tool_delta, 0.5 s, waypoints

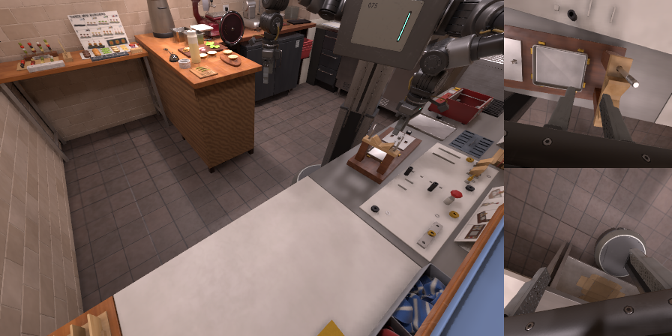R 78 394 1006, 0 100 0, 23 0 97, 110. L 603 498 717, 1 100 0, -80 0 -61, 34. Base. Camera 1580, 0 71 70, 100 0 0

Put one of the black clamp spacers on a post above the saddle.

R500500500 L531463529500500507500 B500500500
